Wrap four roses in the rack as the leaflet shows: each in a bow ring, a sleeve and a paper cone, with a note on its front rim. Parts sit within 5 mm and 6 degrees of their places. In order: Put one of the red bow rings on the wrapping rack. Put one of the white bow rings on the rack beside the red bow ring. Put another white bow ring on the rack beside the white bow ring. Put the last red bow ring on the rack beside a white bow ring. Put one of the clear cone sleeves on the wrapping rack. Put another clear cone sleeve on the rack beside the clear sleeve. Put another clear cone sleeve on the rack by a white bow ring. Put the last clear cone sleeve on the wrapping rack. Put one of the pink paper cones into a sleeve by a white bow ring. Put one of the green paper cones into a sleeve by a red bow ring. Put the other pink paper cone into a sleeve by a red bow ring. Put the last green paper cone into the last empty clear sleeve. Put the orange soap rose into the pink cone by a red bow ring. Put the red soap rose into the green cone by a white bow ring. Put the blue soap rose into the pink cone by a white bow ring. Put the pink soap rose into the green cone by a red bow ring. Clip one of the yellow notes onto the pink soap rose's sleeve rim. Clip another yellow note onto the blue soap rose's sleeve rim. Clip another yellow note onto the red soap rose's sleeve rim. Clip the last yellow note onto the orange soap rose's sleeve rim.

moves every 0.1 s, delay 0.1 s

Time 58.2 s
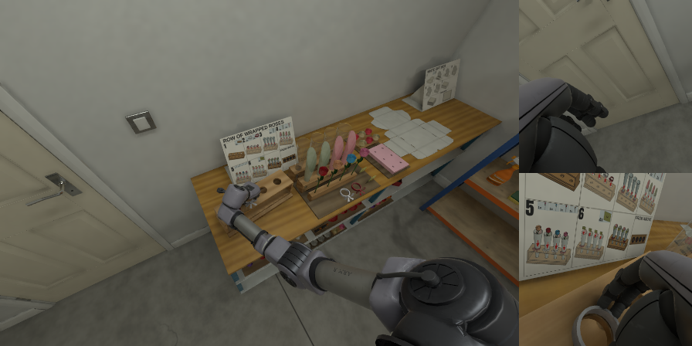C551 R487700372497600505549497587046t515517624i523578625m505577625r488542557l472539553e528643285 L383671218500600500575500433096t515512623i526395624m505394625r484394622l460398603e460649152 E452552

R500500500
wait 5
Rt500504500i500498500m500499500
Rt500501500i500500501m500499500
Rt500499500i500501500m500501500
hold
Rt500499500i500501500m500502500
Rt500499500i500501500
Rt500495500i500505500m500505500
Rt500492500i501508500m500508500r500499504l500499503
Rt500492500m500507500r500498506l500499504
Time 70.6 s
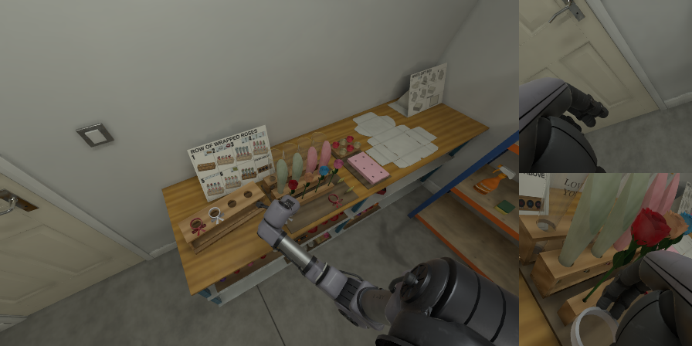C552 R520693351498600505556497583046t514515624i523577625m505576625r488542557l472539552e558654264 L380670217500600500574500433096t515512623i526395624m505394625r484394622l460398603e456648152 E452552

R454496510500498500500
R453497512500498500500
R453497512500498500500
R455496511500498501500
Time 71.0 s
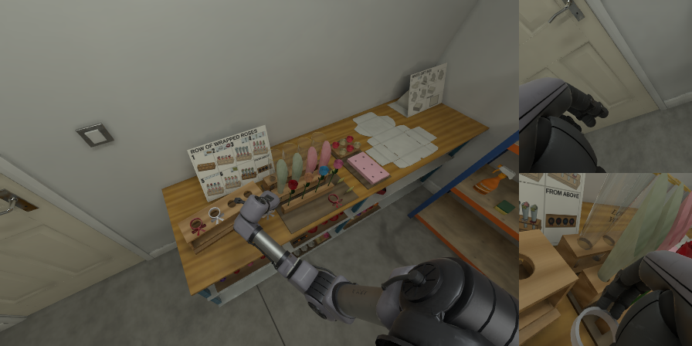C552 R499692356498600505553497585046t514515624i523577625m505576625r488542557l472539552e539651269 L380670217500600500574500433096t515512623i526395624m505394625r484394622l460398603e456648152 E452552

R455496510500498501500
R455496511500498500500
R456497511500498500500
R461501511501498501500
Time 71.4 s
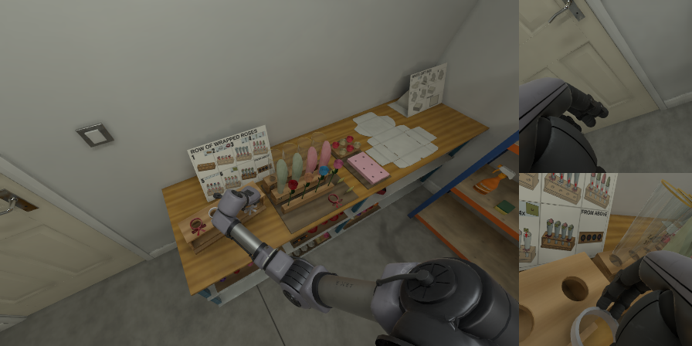C552 R480690361498600504551497586046t514515624i523577625m505576625r488542557l472539552e523644276 L380670217500600500574500433096t515512623i526395624m505394625r484394622l460398603e456648152 E452552

R468506510
R474511509500499500500
R481513508
R489511506
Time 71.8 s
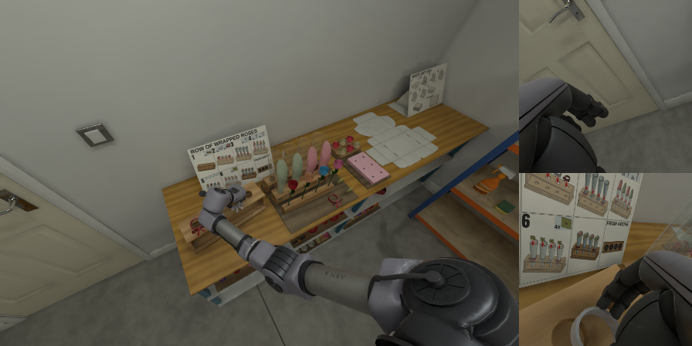C552 R469694364498600505550497587046t514515624i523577625m505576625r488542557l472539552e515638280 L380670217500600500574500433096t515512623i526395624m505394625r484394622l460398603e456648151 E452552

R494509504
R497505502t502507499r500501500
R499502501
hold
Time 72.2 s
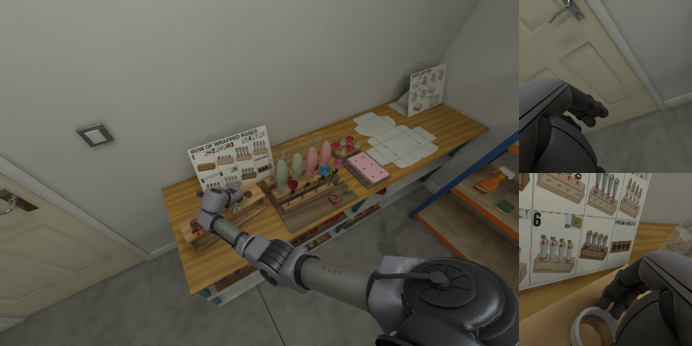C552 R467697366498600505549497587046t515515624i523577625m505575625r488542557l472539552e511634284 L380670217500600500574500433096t515512623i526395624m505394625r484394622l460398603e456648151 E452552

hold
hold
R500502499
R499504499
R499504499t500507500
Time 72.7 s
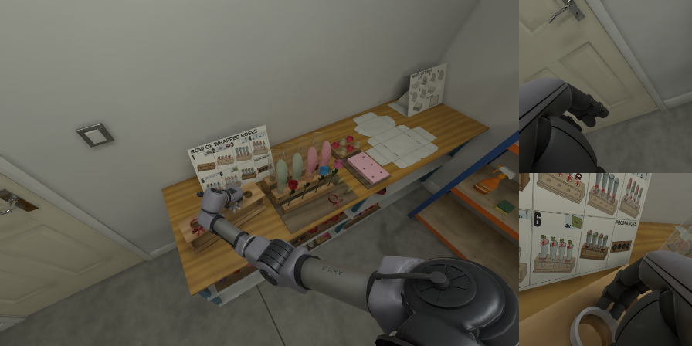C552 R467697366498600505550497587046t515515624i523577625m505575625r488543557l472539552e511634284 L380670217500600500574500433096t515512623i526395624m505394625r484394622l460398603e456648151 E452552

R499504500
R500504500
R500503500
hold
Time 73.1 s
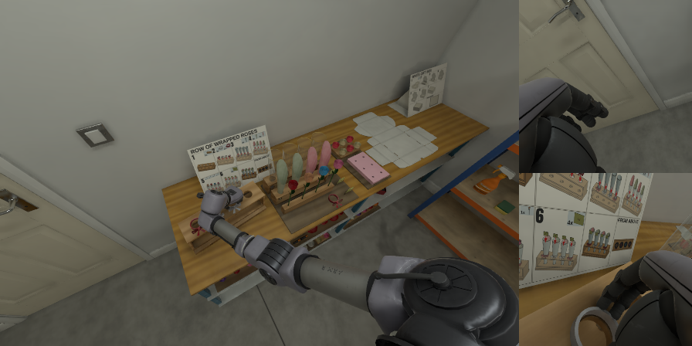C552 R466699366498600505549497587046t515515624i523576625m505575625r488543557l472539552e511634284 L380670217500600500574500433096t515512623i526395624m505394625r484394622l460398603e456648151 E452552

hold
Rt500506500i500497500m500498500
Rt500502500i500499500m500499500
Rt500499500i500501500m500501500
hold
Rt500499500i500501500m500501500
R500501500t500499500i500501500m500501500
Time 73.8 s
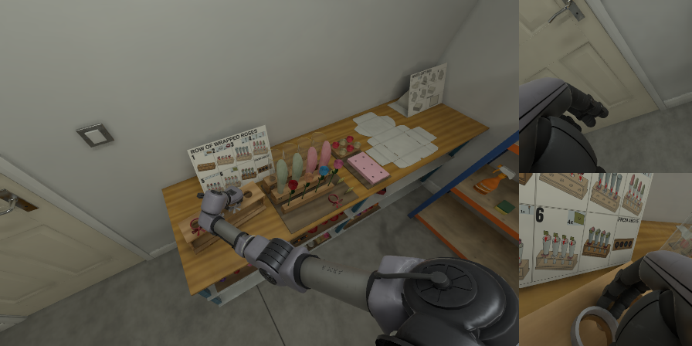C552 R466699366498600505550497587048t515514624i523578626m505577625r488543557l472539552e511634284 L380670217500600500574500433096t515512623i526395624m505394625r484394622l460398603e456648151 E452552

Rt500497500i500503500m500503500
Rt500492500i501507500m500508500r500499502l500499502
Rt501489500i501509500m500510500r500499505l500499504
Rt501489500r500499505l500498505
Rt501492499r500499505l500499505
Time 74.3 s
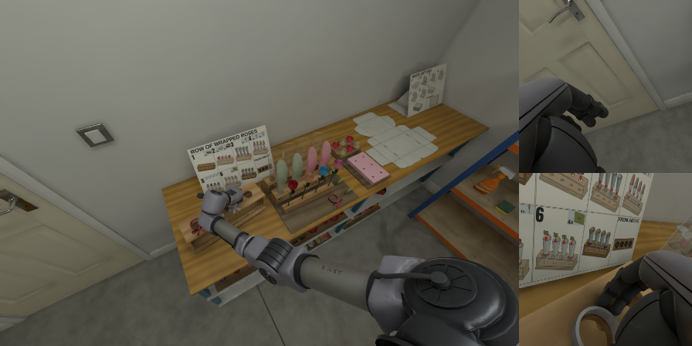C552 R466700366497600505549497587062t515507625i524585626m505584625r488542560l473538554e511634284 L380670217500600500574500433096t515512623i526395624m505394625r484394622l460398603e456648151 E452552

Rt500496499r500499504
Rt500500499l500500502
Rt500504500
Rt500505501
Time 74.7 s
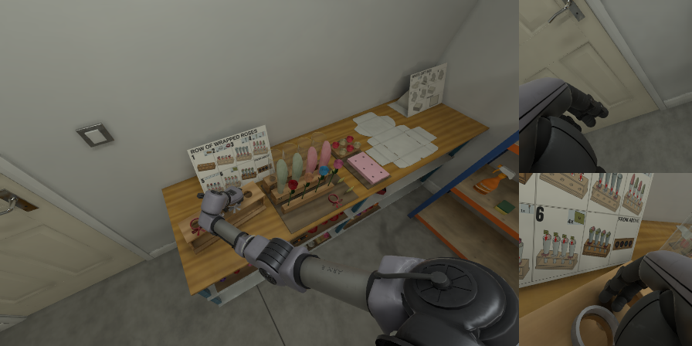C552 R466700366498600505549497587071t516502624i524588626m505588625r489540566l473537559e511634284 L380670217500600500574500433096t515512623i526395624m505394625r484394622l460398603e456648151 E452552

hold
R500499500
R501496500t499502500
R501491499
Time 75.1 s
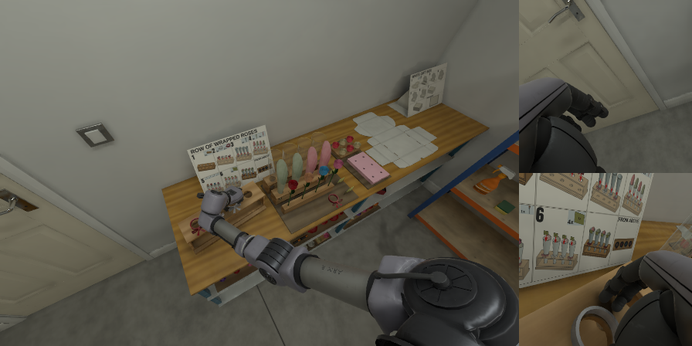C552 R466699366498600505549497587067t515505625i524588626m505588625r489540566l473537559e511634284 L380670217500600500574500433096t515512623i526395624m505394625r484394622l460398603e456648151 E452552

R501486499t500501500
R504484499
R514488496
R525493491500501500500
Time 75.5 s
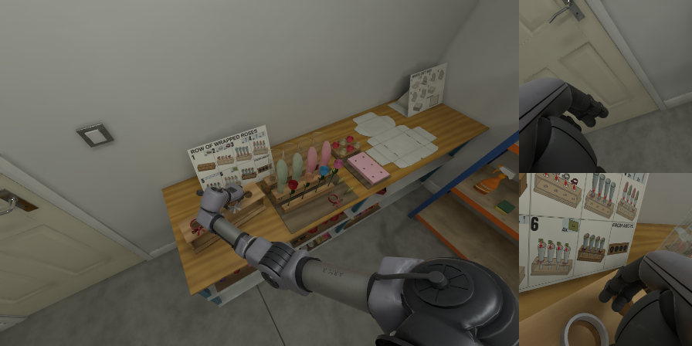C552 R468693365497600505549497587067t515506624i524588626m505588625r489540566l473537559e512635282 L380670217500600500574500433096t515512623i526395624m505394625r484394622l460398603e456648151 E452552

R534498487
R539500485500501500500
R543501484500502500500
R545501484
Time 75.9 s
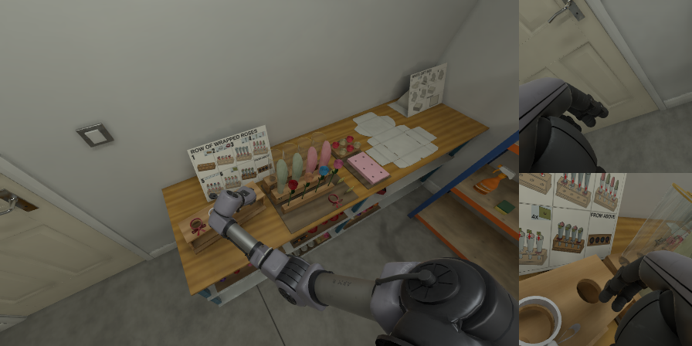C552 R483692359497600505551497586067t515506625i524588626m505588625r489540566l473537559e523645275 L380670217500600500574500433096t515512623i526395624m505394625r484394622l460398603e456648151 E452552

R544501484500501499500
R544501484500502499500
R546502484
R546502484
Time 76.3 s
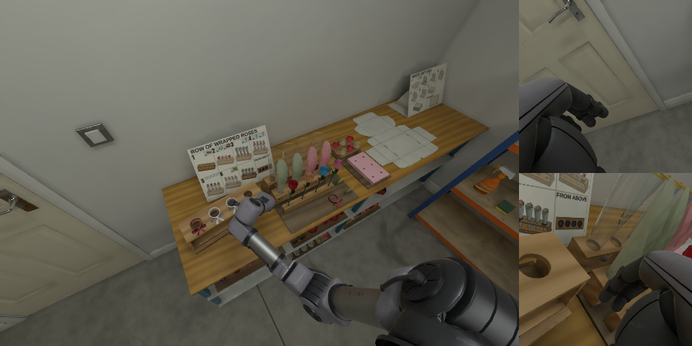C552 R505693351497600505553497585067t515506625i524588626m505588625r489540566l473537559e544653264 L380670217500600500574500433096t515512623i526395624m505394625r484394622l460398603e456648151 E452552

R545501485500502500500
R545502486
R546503490499502500500
R547504496
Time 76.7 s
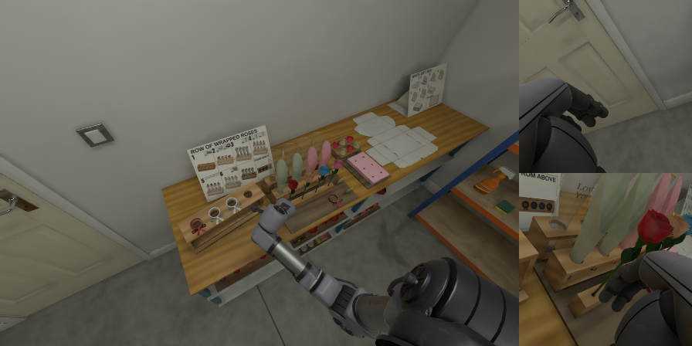C552 R522693346497600506555497584067t515506625i524588626m505588625r489540566l473537559e559655260 L380670217500600500574500433096t515512623i526395624m505394625r484394622l460398603e456648151 E452552

R547505503500501499500
R546507509500502499500
R544509515
R543509519500501500500
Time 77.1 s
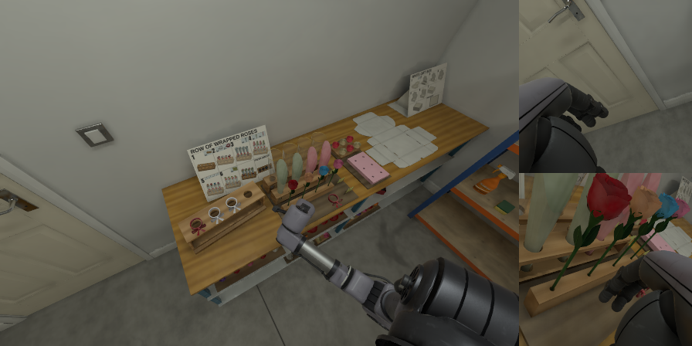C552 R541696348498600505557497582067t515506625i524588626m505588625r489540566l473537559e580652262 L380670217500600500574500433096t515512623i526395624m505394625r484394622l460398603e456648151 E452552

R542509522500501500500
R540509522
R540510522500501500500
R541510522500502500500
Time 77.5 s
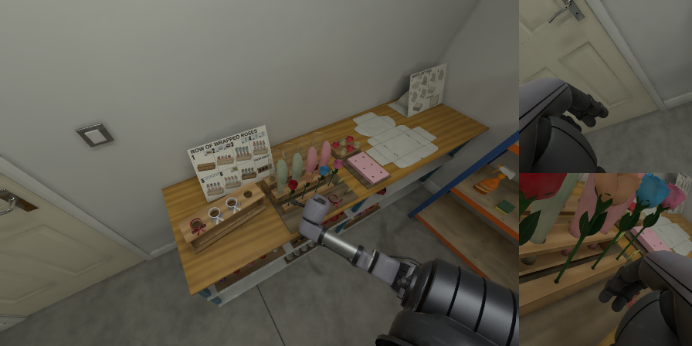C552 R559700357498600505557497582067t515506625i524588626m505588625r489540566l473537559e599642272 L380670217500600500574500433096t515512623i526395624m505394625r484394622l460398603e456648151 E452552

R542510522
R542510522
R541510522500501500500
R539511522
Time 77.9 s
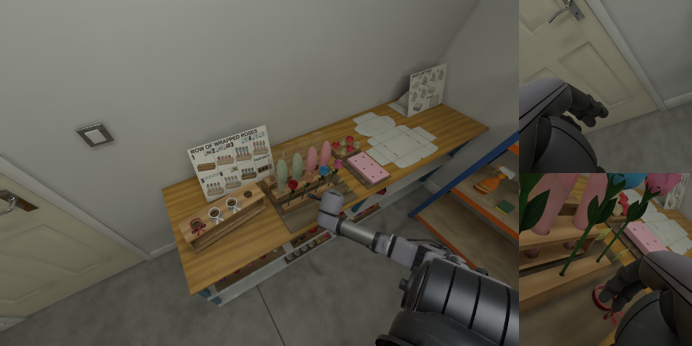C552 R577705367498600505559498581067t515506625i524588626m505588625r489540566l473537559e610632280 L380670217500600500574500433096t515512623i526395624m505394625r484394622l460398603e456648151 E452552

R537513523501501500500
R533515523501501499500
R525517522
R517518521
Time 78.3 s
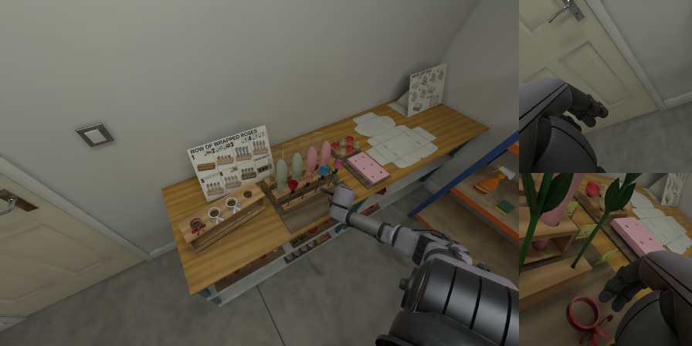C552 R592711376498600505560497580067t515506625i524588626m505588625r489540566l473537559e611628286 L380670217500600500574500433096t515512623i526395624m505394625r484394622l460398603e456648151 E452552

R511519521
R507520519
R505519516
R504519513
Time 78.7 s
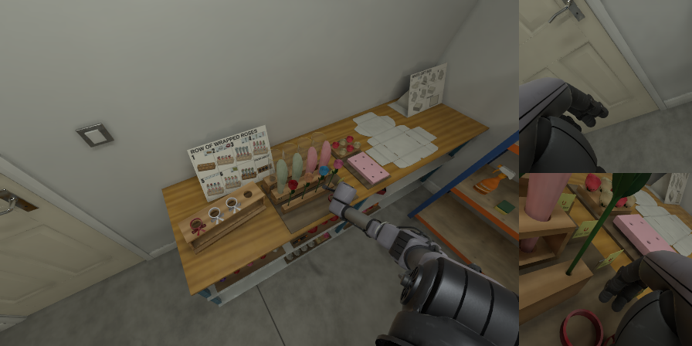C552 R598719385498600505560497580067t515506625i524588626m505588625r489540566l473537559e601633290 L380670217500600500574500433096t515512623i526395624m505394625r484394622l460398603e456648151 E452552

R502516508
R499513503
R499510500500500500500
R499508500
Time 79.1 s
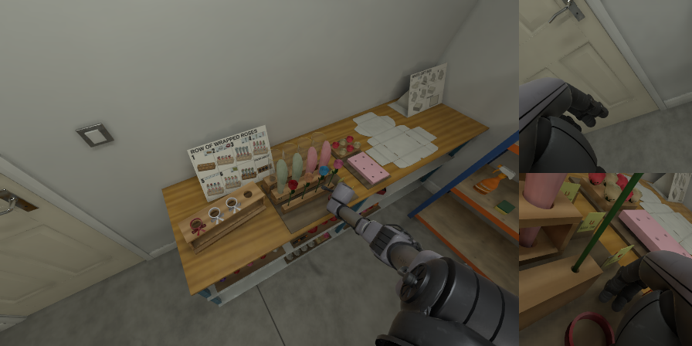C552 R599725388498600505560497580067t515506625i524588626m505588625r489540566l473537559e591637294 L380670217500600500574500433096t515512623i526395624m505394625r484394622l460398603e456648151 E452552

R499505500
hold
hold
hold
Rt500503500i500497500m500496500
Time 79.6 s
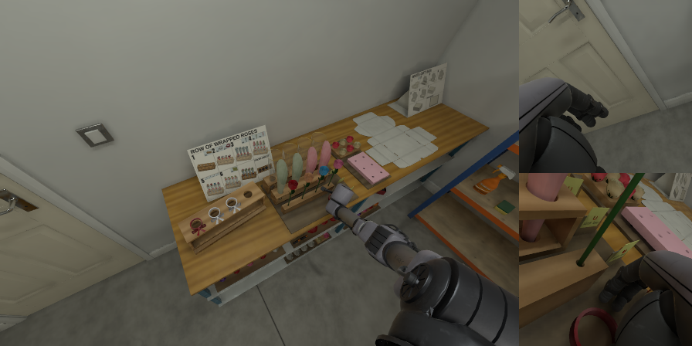C552 R599727388498600505560497580067t515506625i524588626m505588625r489540566l473537559e588638295 L380670217500600500574500433096t515512623i526395624m505394625r484394622l460398603e456648151 E452552

Rt500506500i499494500m500493500
Rt500509500i499491500m500490500
Rt500511500i499490500m500490500
Rt500510500i499490500m500490500
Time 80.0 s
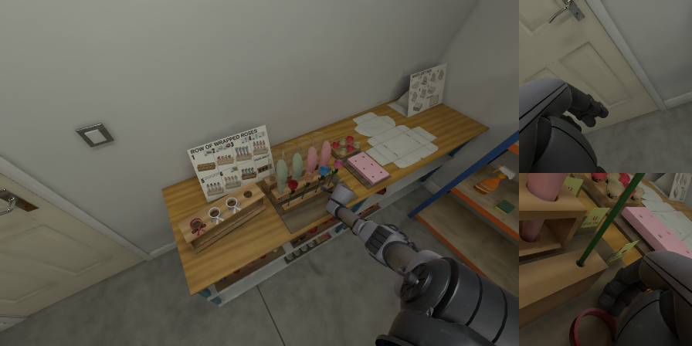C552 R599727388498600505560497580051t515514625i523580626m505579625r489540566l473537559e588638295 L380670217500600500574500433096t515512623i526395624m505394625r484394622l460398603e456648151 E452552

Rt500498500i500498500m500499500
Rt500503499i500499499m500499499
Rt501508499i500498499m500498499r500500497l500500498
hold
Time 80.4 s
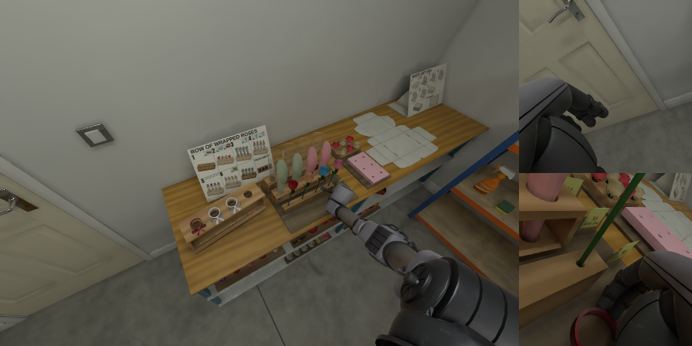C552 R599727388498600505560497580047t515515624i523577625m505576625r489540565l473537559e588638295 L380670217500600500574500433096t515512623i526395624m505394625r484394622l460398603e456648151 E452552

Ri500496500m500496499r500500497l500500497
Ri500495500r500500497
Rl500500498
Rt500507499r500500497l500500498
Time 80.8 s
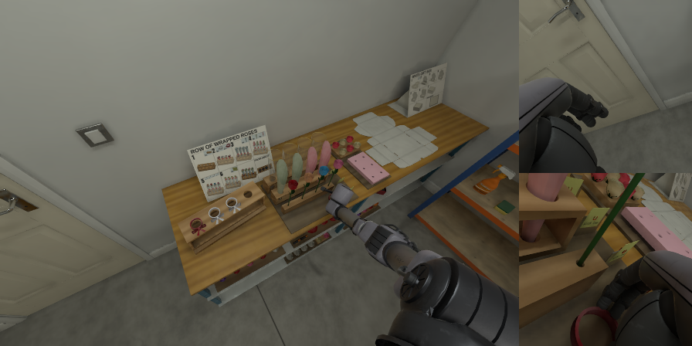C552 R599727388498600505560497580046t515515624i523577626m505576625r489541560l473537555e588638295 L380670217500600500574500433096t515512623i526395624m505394625r484394622l460398603e456648151 E452552

hold
Rr500501498l500501498
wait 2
R500495499
R501491497t501508499r500501499l500501499
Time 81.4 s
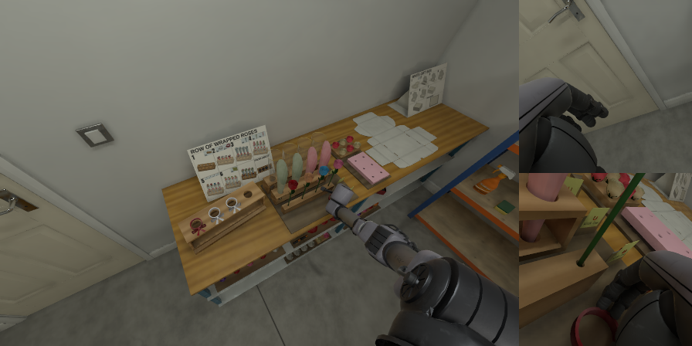C552 R599727388498600505560497580046t515515624i523577626m505576625r488541558l473538553e588638295 L380670217500600500574500433096t515512623i526395624m505394625r484394622l460398603e456648151 E452552

R501486495
R499483492
R493480487
R488480481
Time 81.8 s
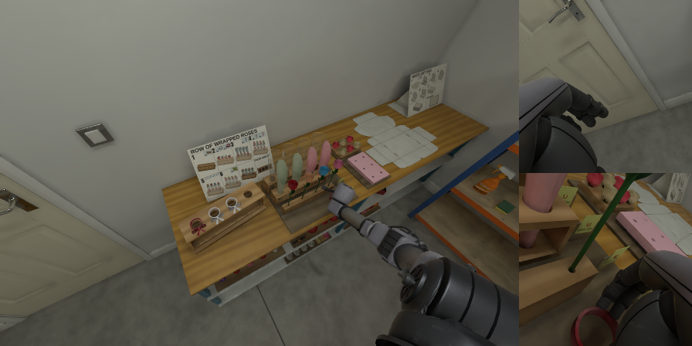C552 R598721386498600505560497580046t515515624i523577626m505576625r488542557l472539552e597635292 L380670217500600500574500433096t515512623i526395624m505394625r484394622l460398603e456648151 E452552

R483480475
R479482473
R475483473
R470484475
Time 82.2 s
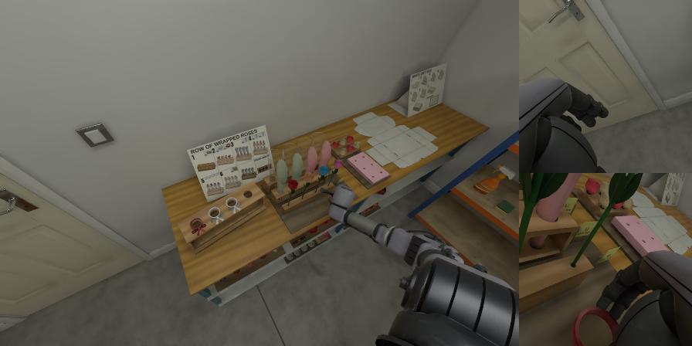C552 R592713376498600505560497580046t515516624i523577626m505576625r488542557l472539552e609630285 L380670217500600500574500433096t515512623i526395624m505394625r484394622l460398603e456648151 E452552

R465486477
R460488480500499500500
R458489481499498500500
R457488480499498501500
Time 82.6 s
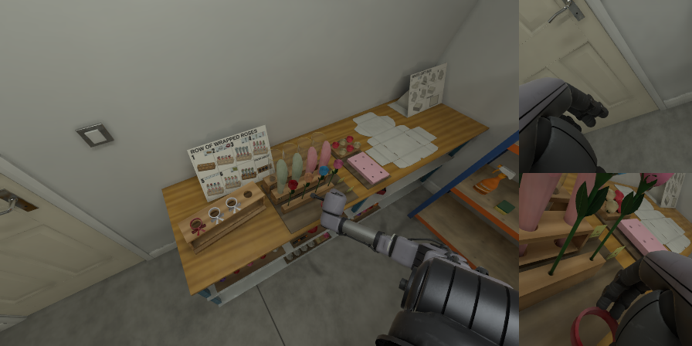C552 R575706365498600506560496580046t515516624i523577626m505576625r488542557l472539552e608635278 L380670217500600500574500433096t515512623i526395624m505394625r484394622l460398603e456648151 E452552

R457488480
R457489480500499500500
R457489480500498500500
R457488480
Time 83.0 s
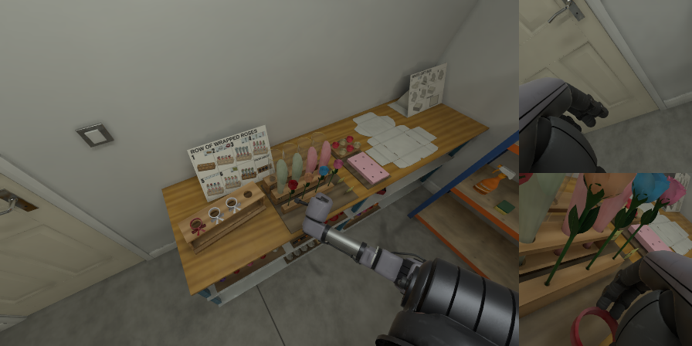C552 R556700356498600505558497581046t515516624i523577626m505576625r488542557l472539552e595644270 L380670217500600500574500433096t515512623i526395624m505394625r484394622l460398603e456648152 E452552

R457488481500498500500
R456489483
R455490488499499500500
R454490494499498500500
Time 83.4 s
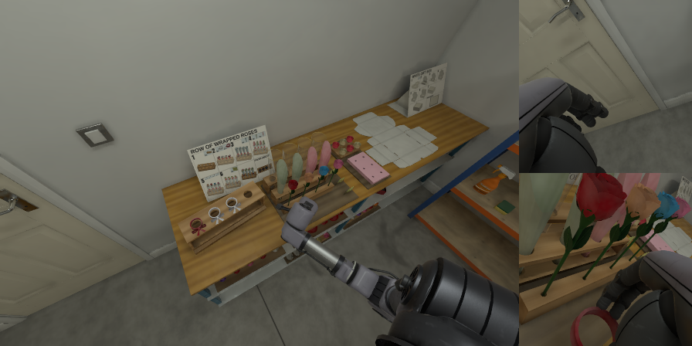C552 R540696349498600505556497583046t515516624i523577626m505576625r488542557l472539552e582651264 L380670217500600500574500433096t515512623i526395624m505394625r484394622l460398603e456648152 E452552

R455491503500498500500
R454493510500498500500
R456494518500498500500
R459496524500498501500
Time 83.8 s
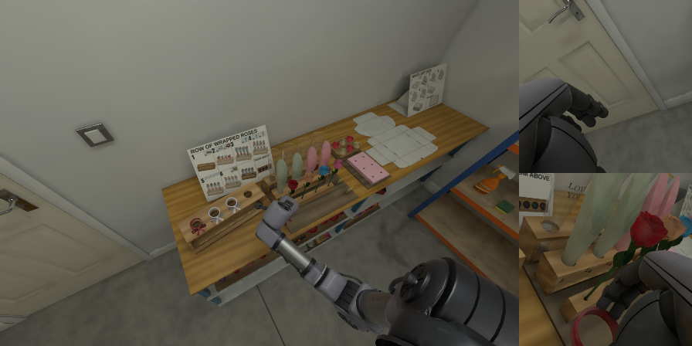C552 R520692350498600505554497584046t515516624i523577626m505576625r488542557l472539552e560654263 L380670217500600500574500433096t515512623i526395624m505394625r484394622l460398603e456648152 E452552

R462497529500498501500
R464498531500498500500
R464498532500498500500
R465498531501498501500
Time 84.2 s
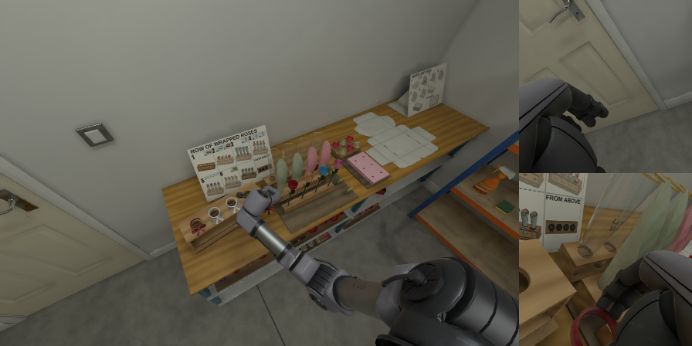C552 R502691363498600504551498586046t515516624i523577626m505576625r488542557l472539552e539649277 L380670217500600500574500433096t515512623i526395624m505394625r484394622l460398603e456648151 E452552

R469501528501498501500
R473506524t502507499
R479510520500499500500
R485513515
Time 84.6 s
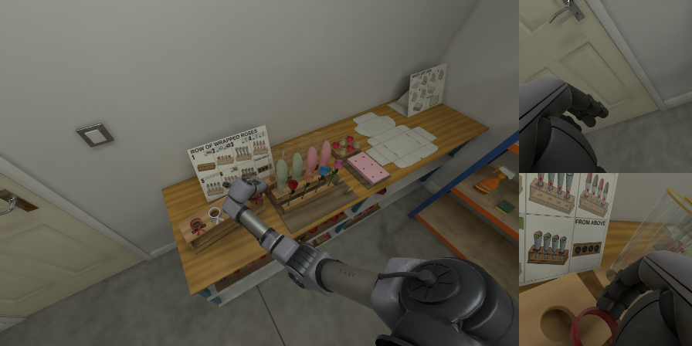C552 R490691374497600504549498587046t515516624i523577626m505576625r488542557l472539552e529644285 L380670217500600500574500433096t515512623i526395624m505394625r484394622l460398603e456648151 E452552

R491513510
R495510506
R498505503
R500502501
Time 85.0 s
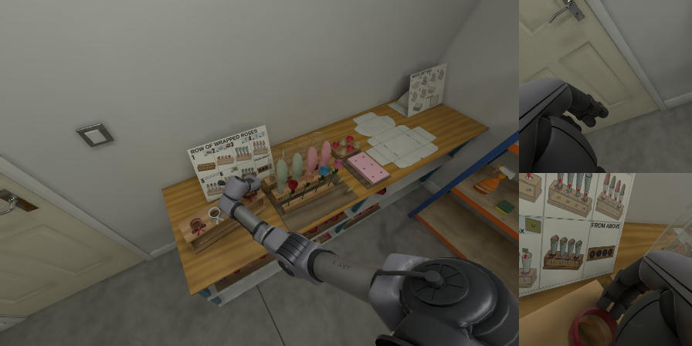C552 R485696378497600504549498587046t516515624i523577626m505575625r488542557l472539552e523639290 L380670217500600500574500433096t515512623i526395624m505394625r484394622l460398603e456648151 E452552

hold
hold
Rt499507500
R500502500
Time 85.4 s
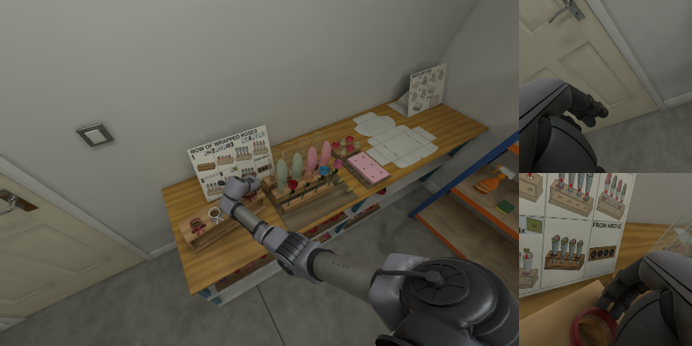C552 R485697379497600504549498587046t516515624i523577626m505575625r488542557l472539552e523638290 L380670217500600500574500433096t515512623i526395624m505394625r484394622l460398603e456648151 E452552

R500503500
R500504500
R499504500
R499504499
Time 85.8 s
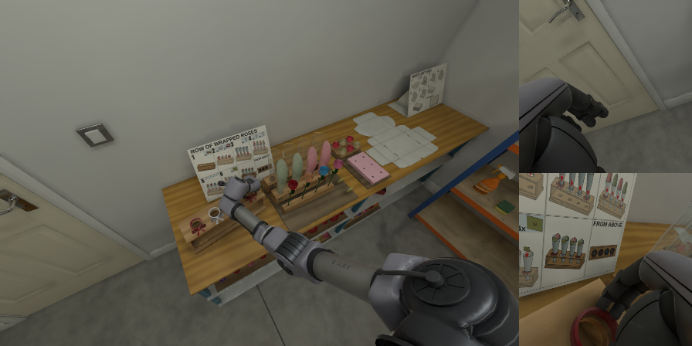C552 R485698379497600504549498587046t515515625i523577626m505575625r488542557l472539552e523638290 L380670217500600500574500433096t515512623i526395624m505394625r484394622l460398603e456648151 E452552

R500503499
R501503500
R501503500t502508499
R500500500
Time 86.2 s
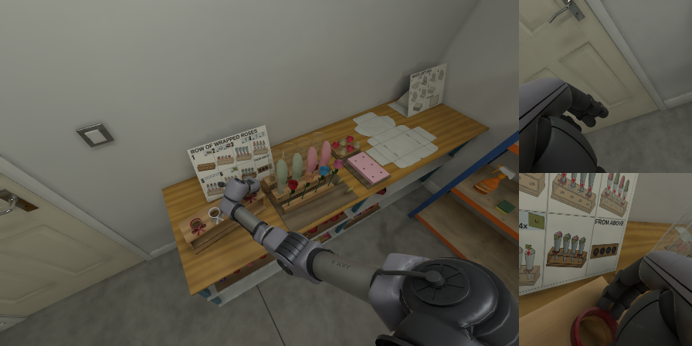C552 R485699379497600504549498587046t515515625i523576626m505575625r488542557l472539552e523638290 L380670217500600500574500433096t515512623i526395624m505394625r484394622l460398603e456648151 E452552

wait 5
Rt500505500i500497500m500498500
Rt500502500i500499500m500499500
Rt500499500i500501500m500501500
hold
Rt500499500i500501500m500501500
Rt500499500i500501500m500501500
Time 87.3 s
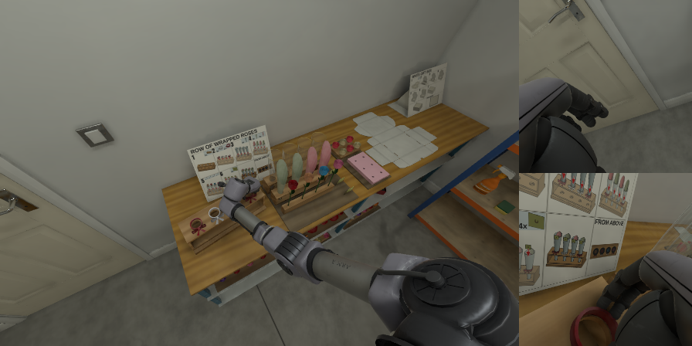C552 R485699379497600504549498587049t515513625i523578626m505577625r488542557l472539552e523638290 L380670217500600500574500433096t515512623i526395624m505394625r484394622l460398603e456648151 E452552

Rt500497500i500503500m500503500
Rt500494500i501507500m500507500r500499503l500499502
Rm500508500r500499505l500499504
Rt500497500r500499505l500499505
Rr500499505l500499504
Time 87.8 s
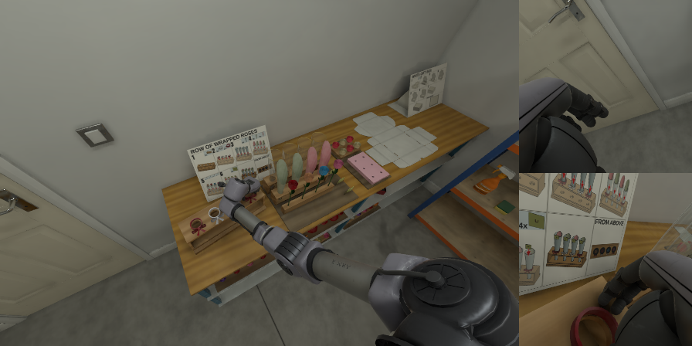C552 R485699379497600504549498587061t515508625i524585626m505584625r488541561l473538555e523638290 L380670217500600500574500433096t515512623i526395624m505394625r484394622l460398603e456648151 E452552

Rr500499504l500499503
Rl500500502
hold
R500499500
R500495500
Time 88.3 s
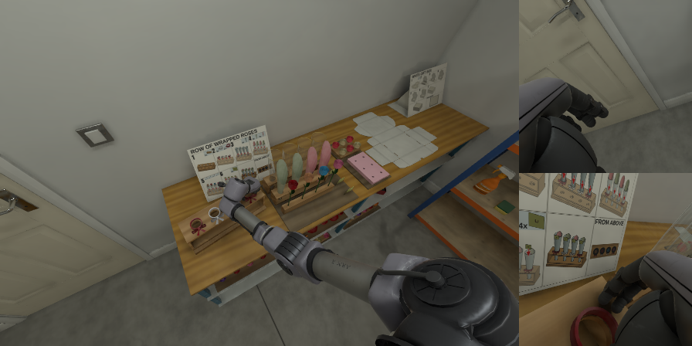C552 R485699379497600504549498587063t515507625i524585626m505585625r489540566l473538559e523638290 L380670217500600500574500433096t515512623i526395624m505394625r484394622l460398603e456648151 E452552

R500491499
R500487500
R500484500
R500479502500498500500
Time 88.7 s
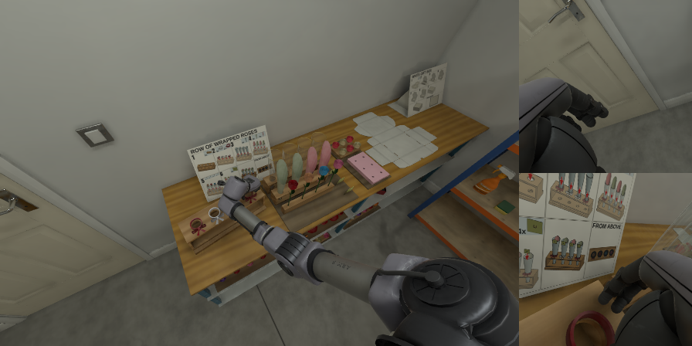C552 R485696378497600504549498587063t515507625i524585626m505585625r489540566l473538559e523639290 L380670217500600500574500433096t515512623i526395624m505394625r484394622l460398603e456648151 E452552

R501476503500495500500
R502474505499491499500
R502473508499488499500
R502472510499485499500
